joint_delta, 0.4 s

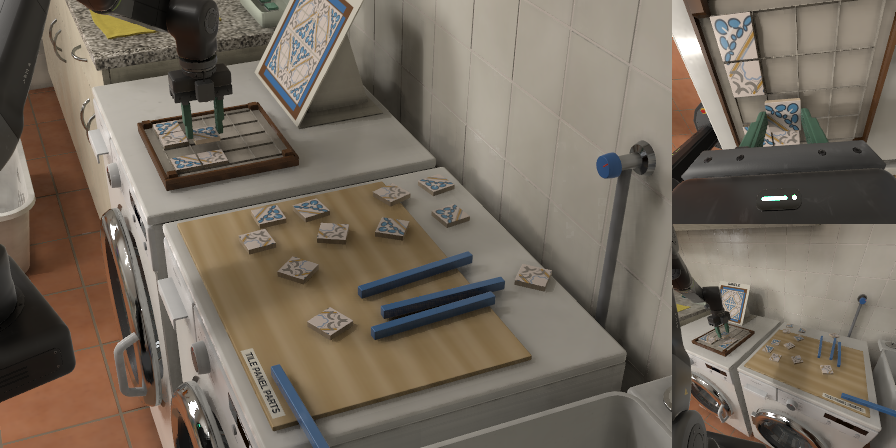R joints -31 55 65 0 60 -43, 616 266 63, 0 0 -100, 97 -26 0, 48. Torso joints 490. Base. Camera -176 -1273 928, 49 69 -54, 81 -59 -1

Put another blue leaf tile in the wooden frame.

R499514505500481501490
